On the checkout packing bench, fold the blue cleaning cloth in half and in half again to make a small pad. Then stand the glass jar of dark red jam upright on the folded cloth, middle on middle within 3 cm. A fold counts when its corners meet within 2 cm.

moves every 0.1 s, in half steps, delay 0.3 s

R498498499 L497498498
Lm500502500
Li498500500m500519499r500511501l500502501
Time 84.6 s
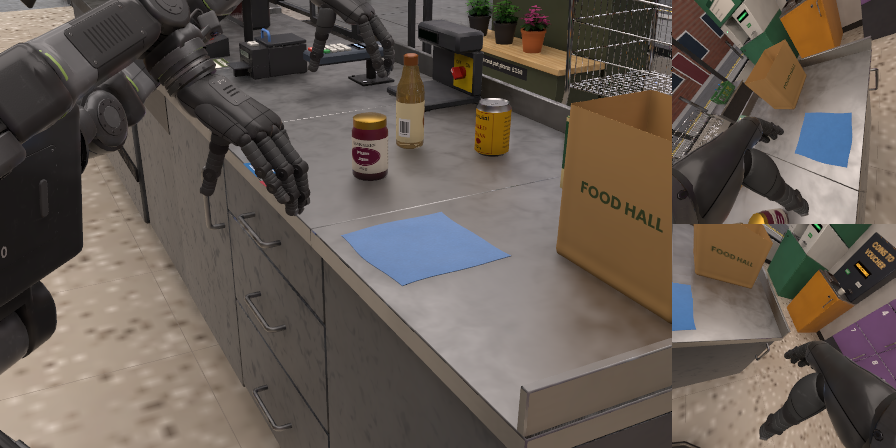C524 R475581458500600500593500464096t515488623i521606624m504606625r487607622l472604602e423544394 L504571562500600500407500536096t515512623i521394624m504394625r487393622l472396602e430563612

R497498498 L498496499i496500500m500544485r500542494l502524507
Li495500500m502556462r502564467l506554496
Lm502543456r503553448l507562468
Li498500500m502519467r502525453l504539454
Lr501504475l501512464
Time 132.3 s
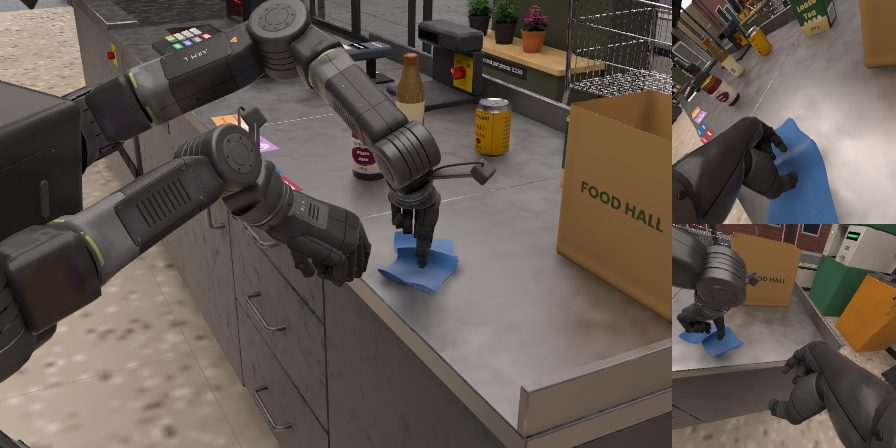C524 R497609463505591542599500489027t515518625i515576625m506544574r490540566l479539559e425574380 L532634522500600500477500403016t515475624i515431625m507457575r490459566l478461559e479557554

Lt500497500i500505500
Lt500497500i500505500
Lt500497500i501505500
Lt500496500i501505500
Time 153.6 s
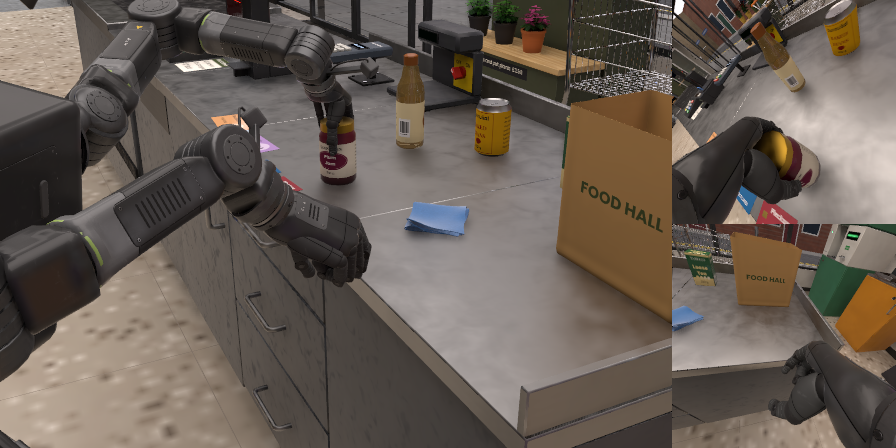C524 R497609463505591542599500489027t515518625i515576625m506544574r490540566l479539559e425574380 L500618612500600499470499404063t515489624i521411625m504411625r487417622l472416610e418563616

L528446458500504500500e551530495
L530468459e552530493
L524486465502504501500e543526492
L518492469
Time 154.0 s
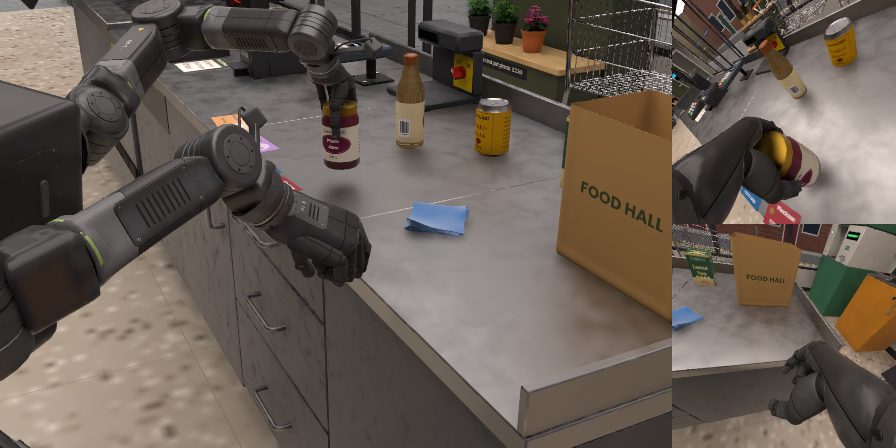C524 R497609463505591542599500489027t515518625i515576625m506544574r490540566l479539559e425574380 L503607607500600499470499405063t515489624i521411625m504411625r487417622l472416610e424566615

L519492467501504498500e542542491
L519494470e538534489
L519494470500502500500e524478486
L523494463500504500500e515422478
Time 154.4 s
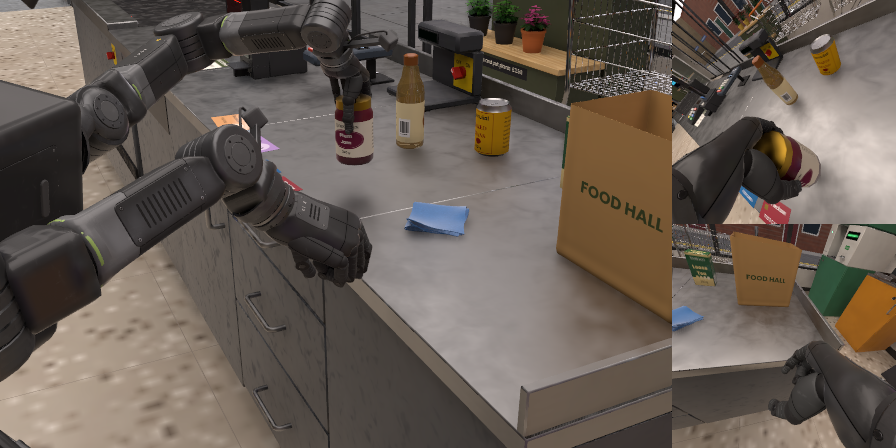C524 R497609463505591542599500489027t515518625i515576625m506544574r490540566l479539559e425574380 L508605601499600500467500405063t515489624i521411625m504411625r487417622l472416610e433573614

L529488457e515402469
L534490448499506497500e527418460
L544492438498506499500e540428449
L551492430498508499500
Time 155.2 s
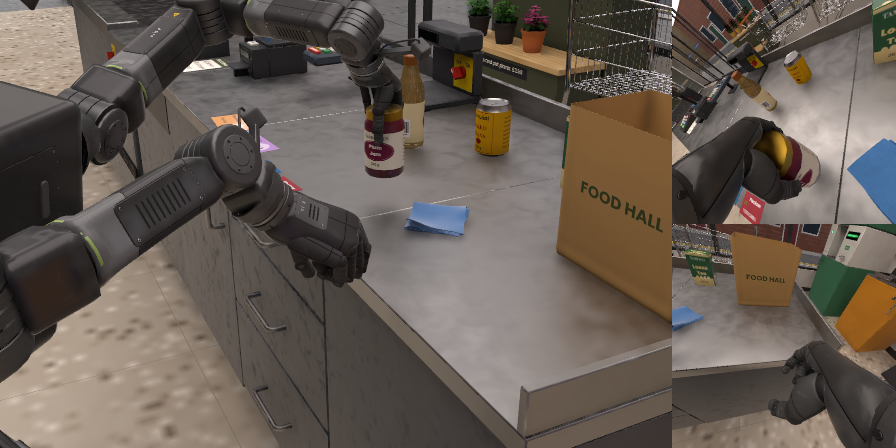C524 R497609463505591542599500489027t515518625i515576625m506544574r490540566l479539559e425574380 L524606581499600500461500408063t515489624i521411625m504411625r487417622l472416610e448550597

L546498434499506497500
L538508445500504500500
L528518458500504500500
L517522473
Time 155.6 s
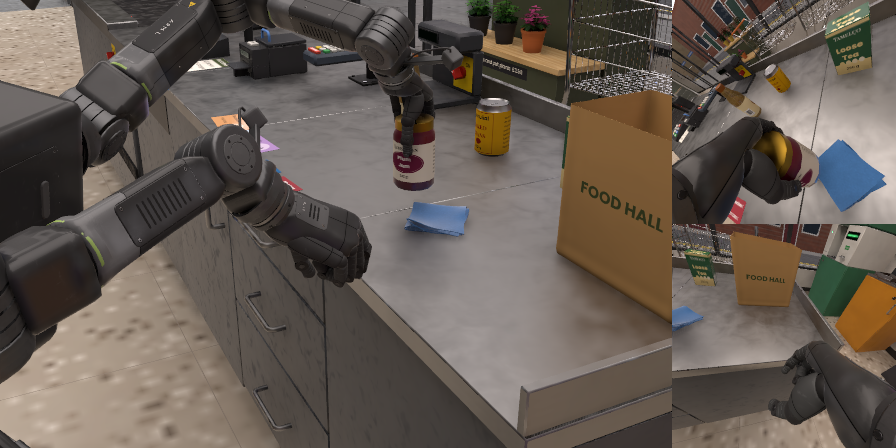C524 R497609463505591542599500489027t515518625i515576625m506544574r490540566l479539559e424574380 L535606566499600500456500410063t515489624i521411625m504411625r487417622l472416610e458545585

L510518483
L503510490
L500500496
hold
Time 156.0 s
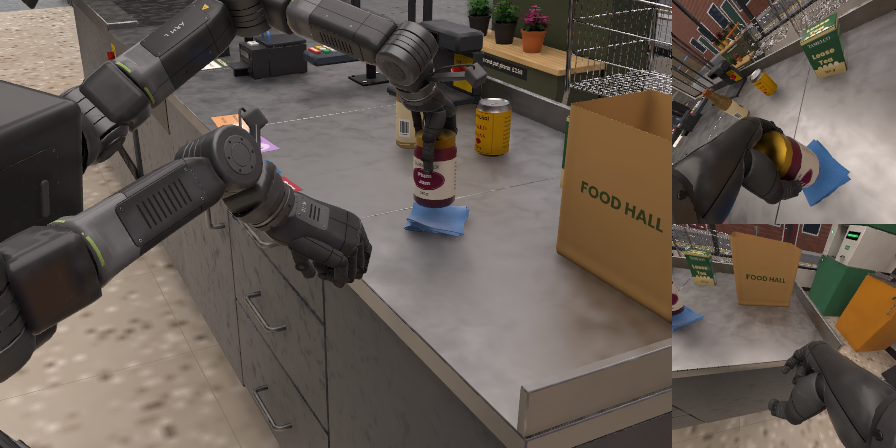C524 R497609463505591542599500489027t515518625i515576625m506544574r490540566l479539559e425574380 L541611559499600500454500411063t515489624i521411625m504411625r487417622l472416610e464546578

hold
Lt503465491i499526497m500513498
L496494500
L496498500
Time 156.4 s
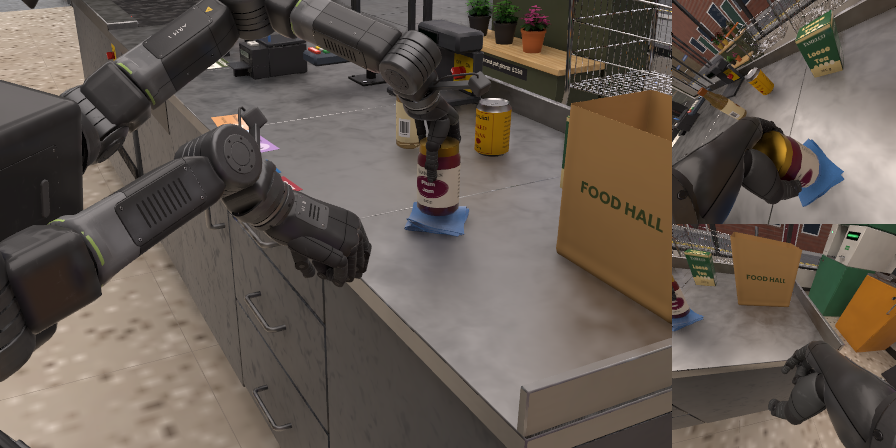C524 R497609463505591542599500489027t515518625i515576625m506544574r490540566l479539559e425574380 L542612558499600500454500411063t515489624i522411625m504411625r487417622l472416610e464546577

L497502498
L498506499
L498506499
L496506500t503466493i498525498m501512499
L496504500
L497504498
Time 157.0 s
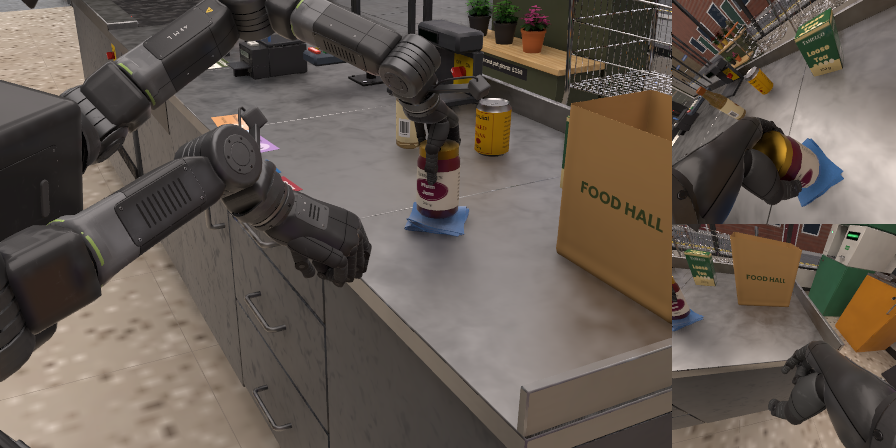C524 R497609463505591542599500489027t515518625i515576625m506544574r490540566l479539559e425574380 L542614558499600500454500411063t516489624i522411625m504411625r487417622l472416610e465547577

L497504498
L497502498t501467493i499524498m501510499
L497502498
L497502498t501466493
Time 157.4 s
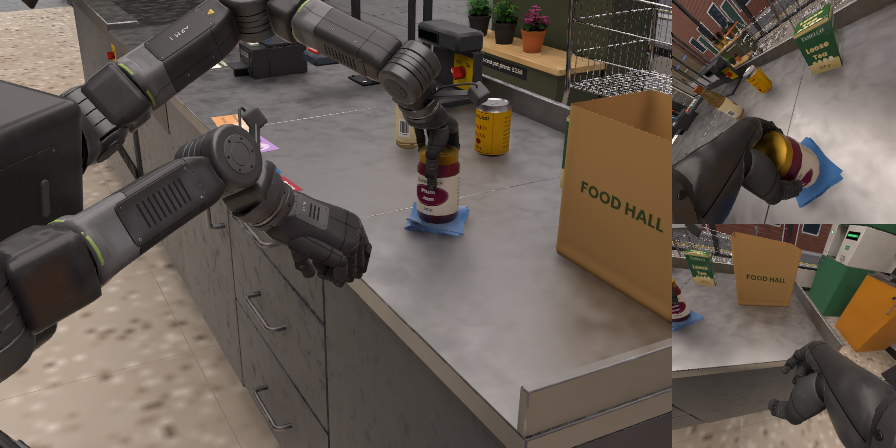C524 R497609463505591542599500489027t515518625i515576625m506544574r490540566l479539559e425574380 L541617558499600500454500411063t516489624i521412625m504411626r487417622l472416610e465547577

L496502500t502465492m501511498
L498494499
hold
L498494499
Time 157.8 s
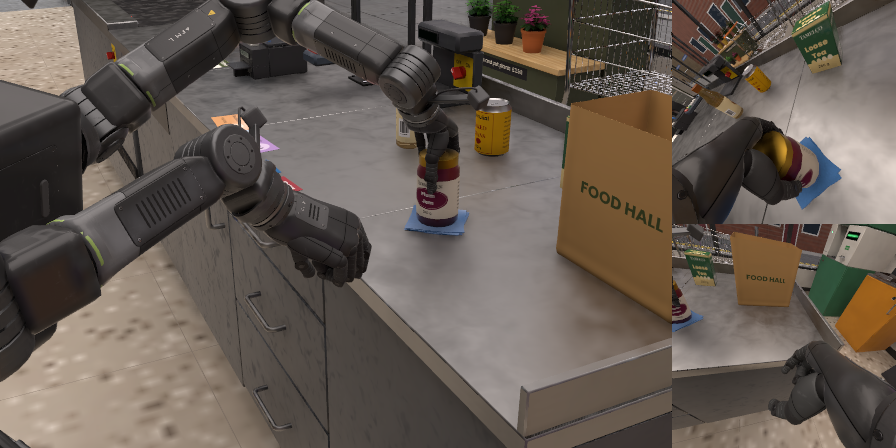C524 R497609463505591542599500489027t515518625i515576625m506544574r490540566l479539559e425574380 L541618558500600500454500411063t516489624i521412625m504411626r487417622l472416610e466548577

hold
hold
hold
L497498501t501476496i499516499m501507499
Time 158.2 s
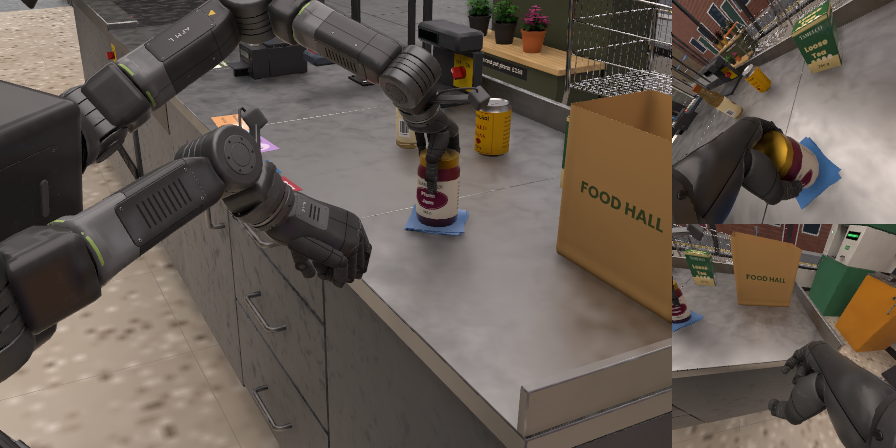C524 R497609463505591542599500489027t515518625i515576625m506544574r490540566l479539559e425574380 L542618558499600500454500411063t516489624i521412625m504411625r487417622l472416610e466548577

Lt500494500i500504500m500502500
Lt500501500i500499500m500499500r500499500l500499500
Lt500501500i500498500m500498500r500498500l500498500
L498498499t500501500i500498500m500498500r500497500l501499500
Lt500501500i500497500m500497500r500497500l500498500
Lt500507499i500494500m500494500r500493500l501497499
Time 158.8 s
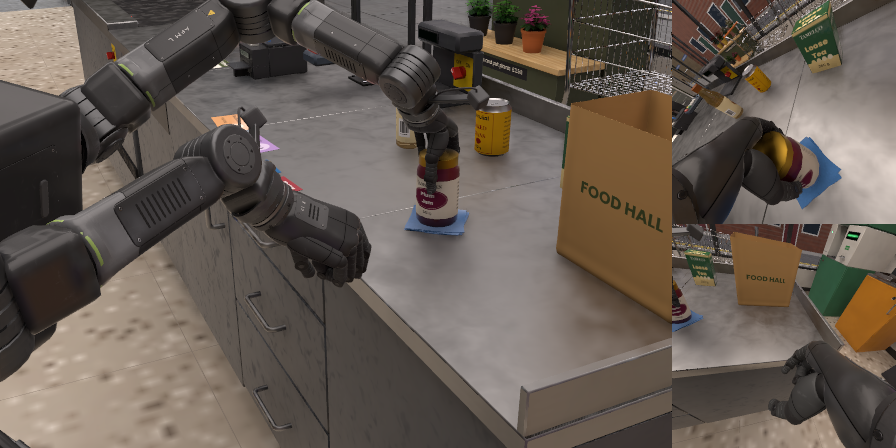C524 R497609463505591542599500489027t515518625i515576625m506544574r490540566l479539559e425574380 L541618558500600500454500411066t516492624i521411625m504411625r487417622l472415610e465548577

Lt500515499i500489500m500489500r500488500l500489496
Lt500517499i500490500m500486500r500487500l500486494
Lt500514499m500490500r500488500l499486494
Li500496499r500492500l499491496
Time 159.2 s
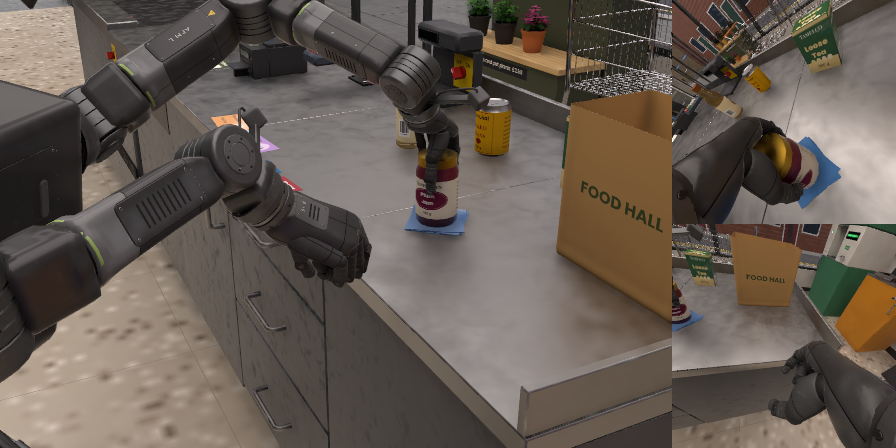C524 R497609463505591542599500489027t515518625i515576625m506544574r490540566l479539559e425574380 L542618558499600500454500411075t516496624i521405625m504406625r487411622l473412609e466548577

Lr500493500
hold
hold
hold
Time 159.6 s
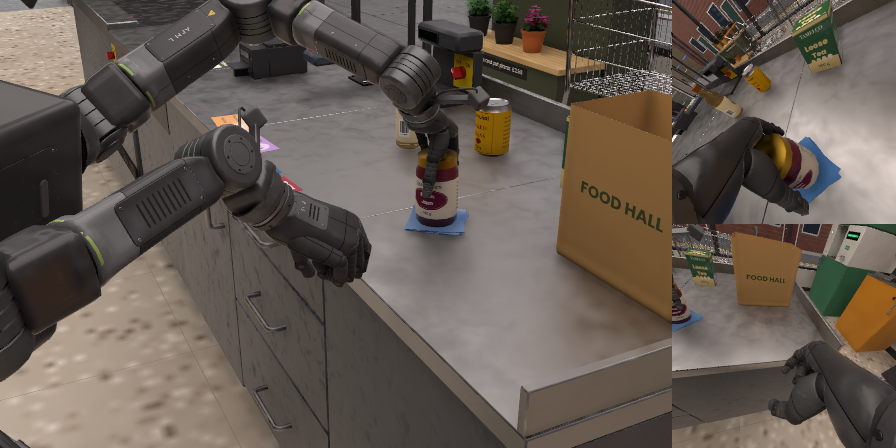C524 R497609463505591542599500489027t515518625i515576625m506544574r490540566l479539559e425574380 L542618558499600500454500411096t515513623i521395625m504394625r487396622l471396602e466548577

Lt500499500
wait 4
L497492498
L497480498
L497462498
L496444500
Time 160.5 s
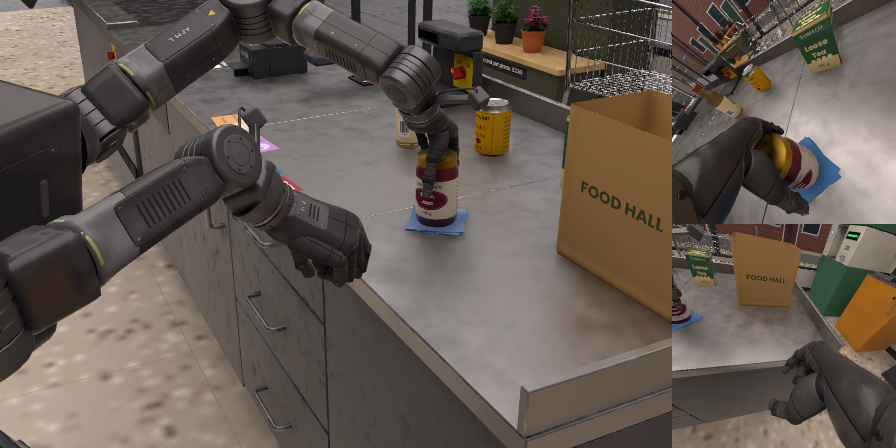C524 R497609463505591542599500489027t515518625i515576625m506544574r490540566l479539559e425574380 L542618558499600500454500411096t515512623i521395624m504394625r487393622l471396602e466548577

L497434501
L498430499
L495430497
L488428498
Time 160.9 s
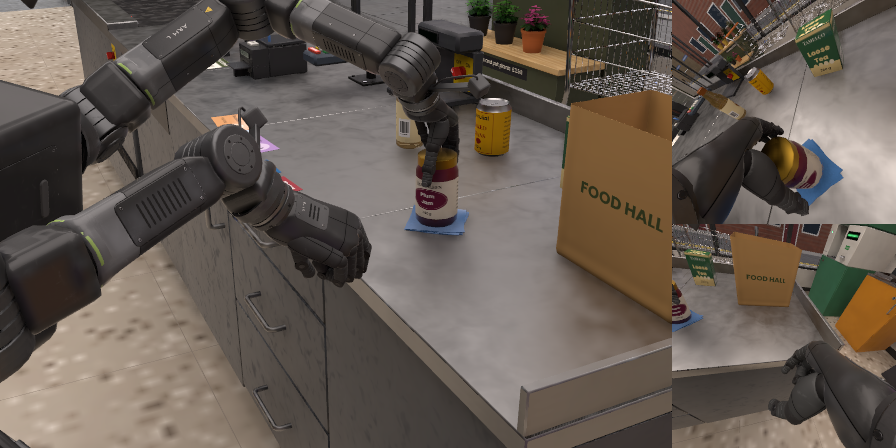C524 R497609463505591542599500489027t515518625i515576625m506544574r490540566l479539559e425574380 L541610558500600500454500411096t515512623i521395624m504394625r487393622l471396602e463545577

L473430499
L454438497
L436448496
L422456495
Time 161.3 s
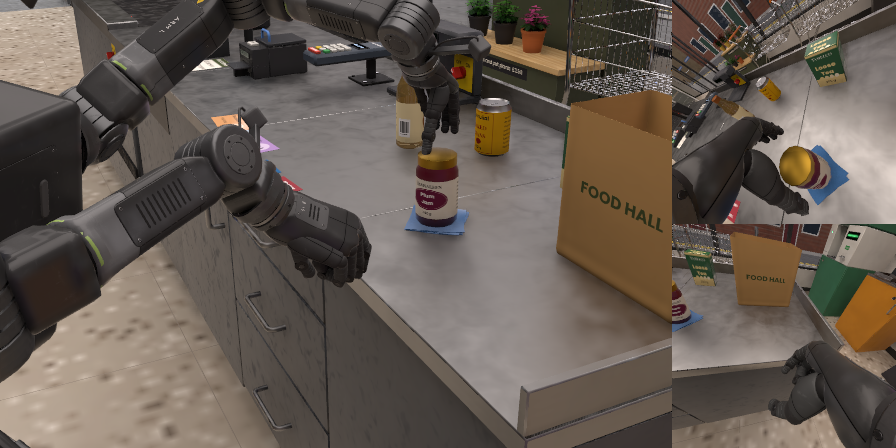C524 R497609463505591542599500489027t515518625i515576625m506544574r490540566l479539559e425574380 L540596558500600500454500411096t515512623i521395624m504394625r487393622l471396602e460540577

L420464496
L431474496500500500500
L454482497
L476490498
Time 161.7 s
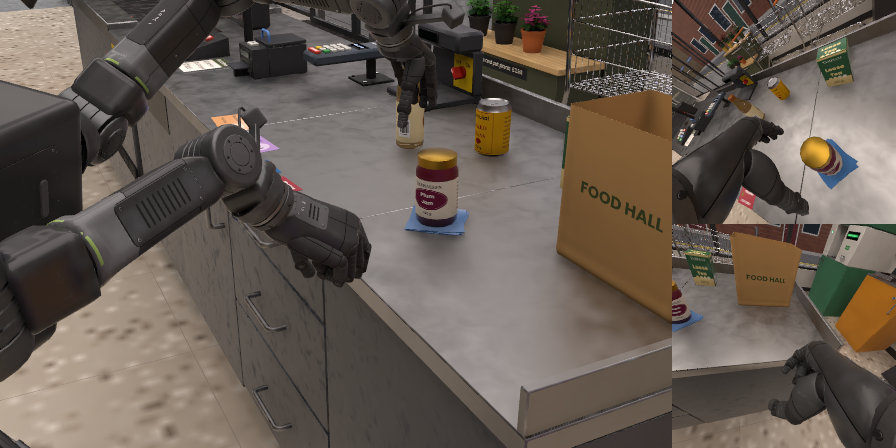C524 R497609463505591542599500489027t515518625i515576625m506544574r490540566l479539559e425574380 L527586557500600500454500411096t515512623i521395624m504394625r487393622l471396602e451536584

hold
L497498498
hold
hold
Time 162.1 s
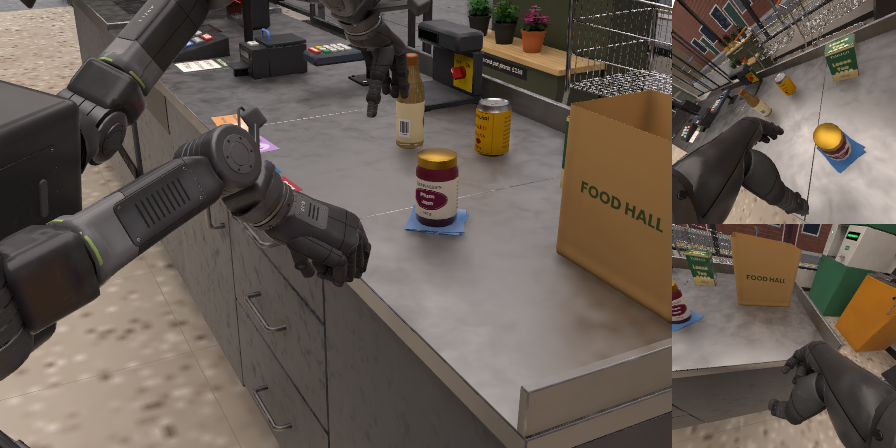C524 R497609463505591542599500489027t515518625i515576625m506544574r490540566l479539559e425574380 L519583557500600500454500411096t515512623i521395624m504394625r487393622l471396602e448536587

hold
hold
hold
hold
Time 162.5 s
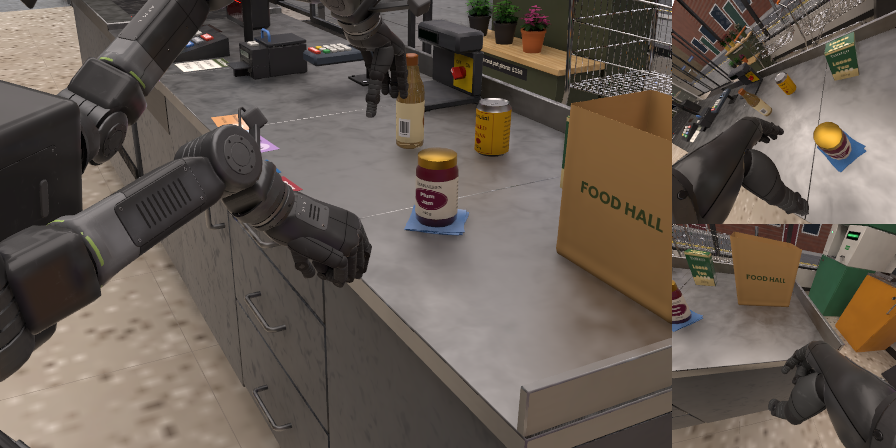C524 R497609463505591542599500489027t515518625i515576625m506544574r490540566l479539559e425574380 L519583557500600500454500411096t515512623i521395624m504394625r487393622l471396602e448536587

hold
hold
hold
hold
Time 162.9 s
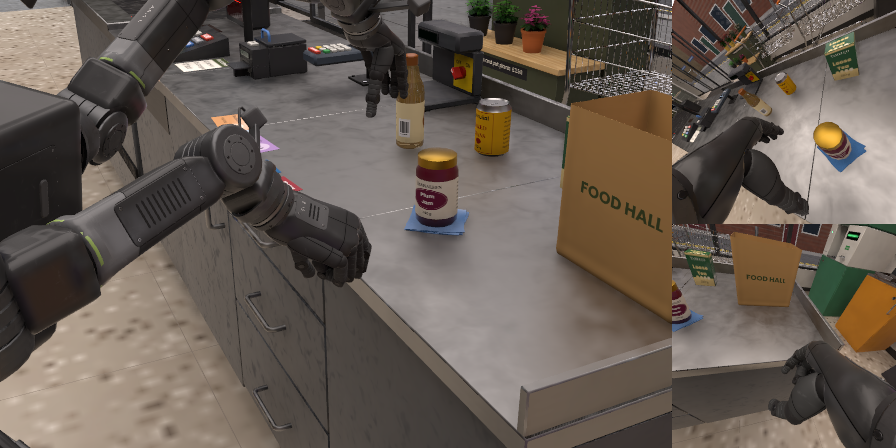C524 R497609463505591542599500489027t515518625i515576625m506544574r490540566l479539559e425574380 L519583557500600500454500411096t515512623i521395624m504394625r487393622l471396602e448536587

hold
hold
hold
hold
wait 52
done
